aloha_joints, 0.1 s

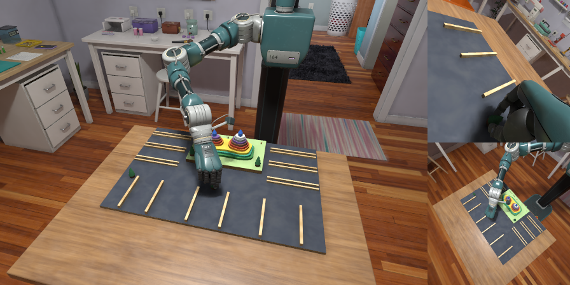R joints 72 44 -85 77 75 -40 6, 676 -161 37, 5 3 -100, 87 50 6, 4, tips 15 32 125, 16 59 125, 7 44 68, -10 41 60, -21 40 54. Torso joints 613. Camera 1282 -30 667, -78 -17 -60, -21 98 0
[1.258, 0.768, -1.478, 1.346, 1.312, -0.693, 0.096, 0.05, 0.015, 0.032, 0.125, 0.016, 0.059, 0.125, 0.007, 0.044, 0.068, -0.010, 0.041, 0.060, -0.021, 0.040, 0.054, 0.613]

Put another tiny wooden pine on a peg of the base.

[1.275, 0.778, -1.472, 1.371, 1.308, -0.716, 0.112, 0.00, 0.016, 0.037, 0.123, 0.016, 0.054, 0.124, 0.007, 0.044, 0.067, -0.010, 0.041, 0.060, -0.021, 0.040, 0.054, 0.613]
